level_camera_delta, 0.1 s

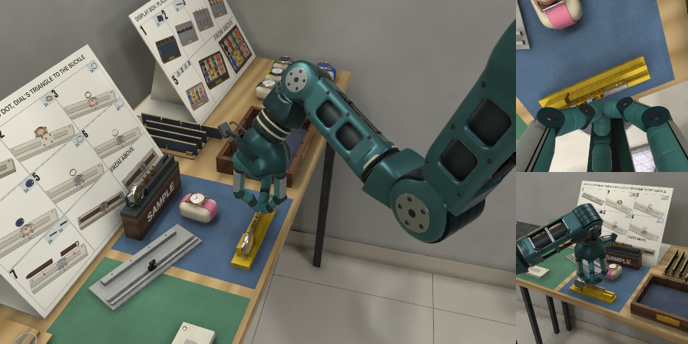R 9 595 649, 0 100 0, 96 0 29, 0, tips 0 -7 151, 9 5 151, -6 4 152. Base. Camera 665, 0 63 78, 100 0 0

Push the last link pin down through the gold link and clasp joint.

R499500500500500500501t500501499i498497498m502499498
